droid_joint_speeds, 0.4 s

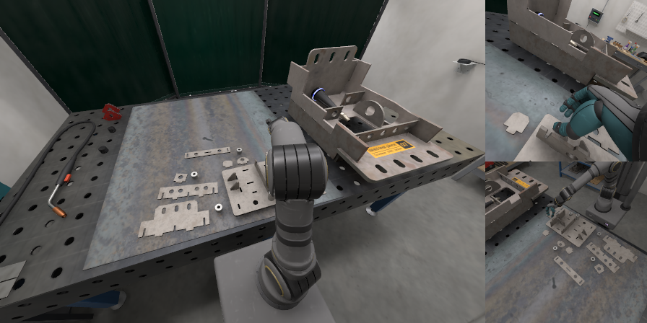R joints -14 15 -37 107 -28 37 97, 491 -214 127, 34 7 -94, 0 -100 -8, 20, tips 12 23 104, 18 56 105, 4 56 105. Torso joints 506. Base. Camera 16 135 628, 65 -21 -73, -30 -95 0

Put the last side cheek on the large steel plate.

[-0.28, -0.56, -0.13, 0.70, -1.27, -0.06, 1.20, 0.76, 0.000, 0.000, 0.000, 0.000, 0.000, 0.000, 0.000, 0.000, 0.000, 0.000, 0.000, 0.000, 0.000]
